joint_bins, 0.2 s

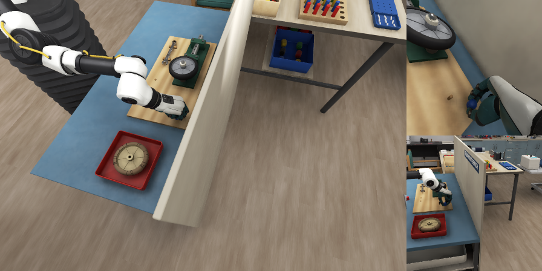R joints 24 50 56 61 -54 -27, 471 -631 39, 0 0 -100, 100 -6 0, 14, tips 15 30 124, 24 59 126, 7 60 125, -10 40 64, -21 39 58. Torso joints 360. Base. Camera 465 -1047 647, 12 44 -89, 96 -29 -2

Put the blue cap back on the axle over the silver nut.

125 131 134 129 126 133 0 128 126 129 128 128 128 128 128 128 128 128 126 129 128 127 128 128 128 128
